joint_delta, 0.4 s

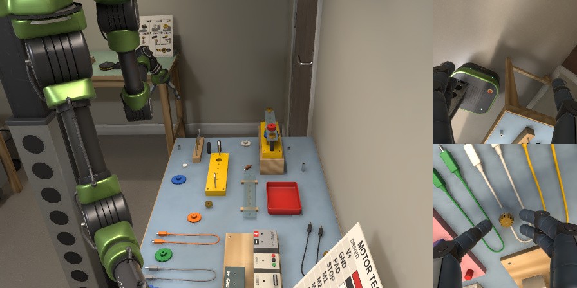R joints 59 20 78 -32 -73 -126, 317 -721 55, -1 0 -100, 35 94 -1, 36, tips 0 -26 145, 12 28 146, -12 28 146. L joints 99 5 108 40 -102 113, 80 641 116, -1 0 -100, 94 33 -1, 126, tips 0 75 145, 12 -74 147, -12 -74 147. Torso joints 626. Base. Camera 499 -1005 851, -9 85 -51, 100 7 -5

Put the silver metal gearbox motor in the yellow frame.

R500502464494529519499t500499501i500499501m500499501 B500500500
